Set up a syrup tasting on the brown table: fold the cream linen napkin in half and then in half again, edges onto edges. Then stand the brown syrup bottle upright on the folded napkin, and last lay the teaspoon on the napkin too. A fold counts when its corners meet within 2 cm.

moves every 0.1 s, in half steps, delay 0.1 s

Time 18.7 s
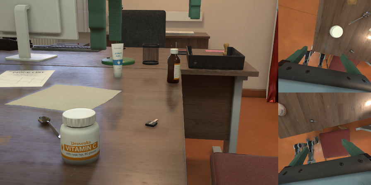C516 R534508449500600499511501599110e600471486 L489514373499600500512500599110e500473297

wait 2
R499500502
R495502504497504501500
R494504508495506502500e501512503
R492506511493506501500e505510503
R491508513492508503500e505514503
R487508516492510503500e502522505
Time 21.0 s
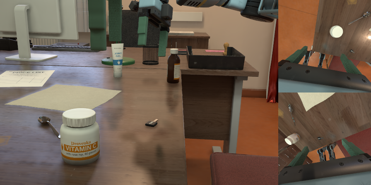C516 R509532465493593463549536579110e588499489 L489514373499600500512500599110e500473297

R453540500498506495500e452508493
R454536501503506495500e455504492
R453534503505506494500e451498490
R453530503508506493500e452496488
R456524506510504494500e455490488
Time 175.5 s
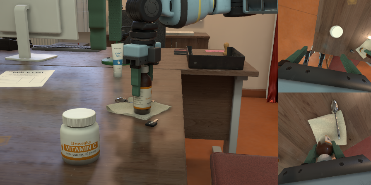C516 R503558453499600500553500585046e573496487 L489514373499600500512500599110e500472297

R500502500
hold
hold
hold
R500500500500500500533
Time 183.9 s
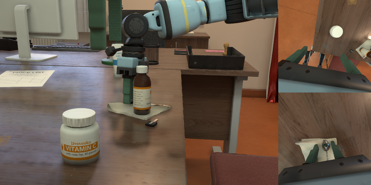C516 R495570473495599489537512592042e573499486 L489514373499600500512500599110e500472297

hold
hold
R501482503e504486502
R501462507500500500503
R498446517503500499500
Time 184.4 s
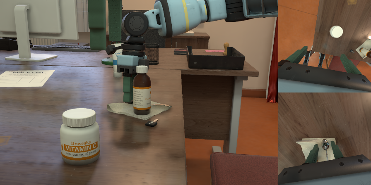C516 R495567473495599489537512592042e573498487 L489514373499600500512500599110e500472297

R497440528504500497500
R491430543505500498500
R488424553508500497503
R488424554509500496500
R488424554509500496503
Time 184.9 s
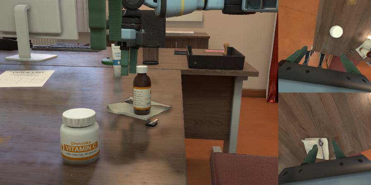C516 R493549484497600494537507593048e572494487 L489514373499600500512500599110e500472297

R488422554508500497500
R488428550508500497500
R493456530
R497484510
hold
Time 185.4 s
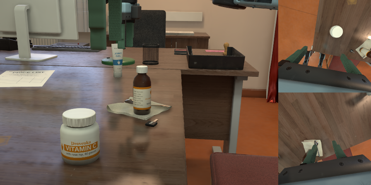C516 R490532495499600500537500593051e566490484 L489514373499600500512500599110e500472297

hold
R500502500
hold
hold
hold
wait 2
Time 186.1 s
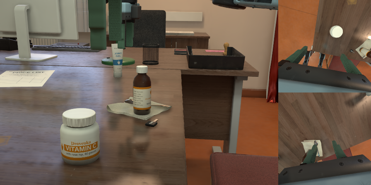C516 R490533495499600500537500593051e566490484 L489514373499600500512500599110e500472297

hold
hold
hold
hold
hold
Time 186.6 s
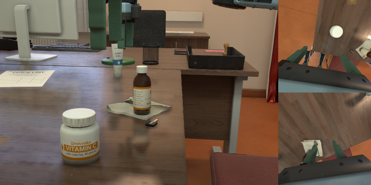C516 R490533495499600500537500593051e566490484 L489514373499600500512500599110e500472297

hold
hold
hold
hold
hold
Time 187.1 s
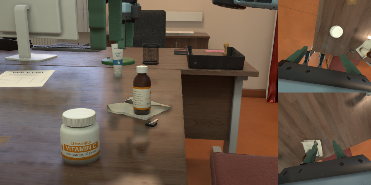C516 R490533495499600500537500593051e566490484 L489514373499600500512500599110e500472297

done
